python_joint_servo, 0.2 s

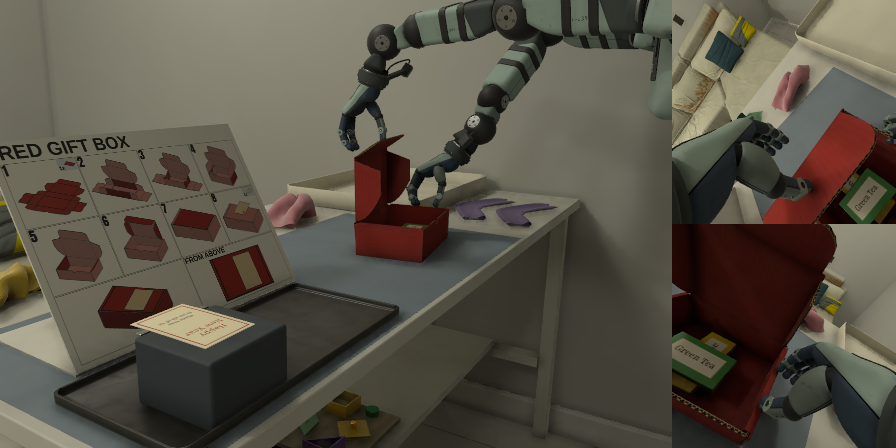R joints 101 28 36 98 9 24 -17, 550 -117 857, 1 39 -92, 100 -8 -2, 37, tips 13 14 105, 17 64 105, 4 64 105, -11 64 102. L joints 99 -22 18 20 36 -54 -17, 648 -10 996, -31 3 -95, -95 9 31, 55, tips 13 -6 105, 18 -72 105, 3 -75 105, -11 -74 102. Torso joints 785. Base. Camera 189 1193 1123, 39 -89 -23, -91 -41 1
right.servo_j([1.757, 0.491, 0.634, 1.708, 0.161, 0.424, -0.294])
right.gripper.move(0.037)
right.move_thumb(0.013, 0.014, 0.105)
right.move_index(0.017, 0.064, 0.105)
right.move_middle(0.004, 0.064, 0.105)
right.move_ring(-0.011, 0.064, 0.102)
left.servo_j([1.726, -0.386, 0.322, 0.352, 0.628, -0.935, -0.298])
left.gripper.move(0.055)
left.move_thumb(0.013, -0.006, 0.105)
left.move_index(0.018, -0.072, 0.105)
left.move_middle(0.003, -0.075, 0.105)
left.move_ring(-0.011, -0.074, 0.102)
torso.move(0.785)
base.move(0.000, 0.000, 0.000)

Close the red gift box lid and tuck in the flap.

right.servo_j([1.724, 0.477, 0.627, 1.692, 0.141, 0.451, -0.309])
right.gripper.move(0.022)
right.move_thumb(0.008, 0.020, 0.105)
right.move_index(0.017, 0.064, 0.106)
left.servo_j([1.773, -0.338, 0.444, 0.533, 0.667, -0.804, -0.336])
left.gripper.move(0.044)
left.move_thumb(0.013, -0.011, 0.105)
left.move_index(0.018, -0.068, 0.105)
left.move_middle(0.003, -0.066, 0.105)
left.move_ring(-0.011, -0.069, 0.102)
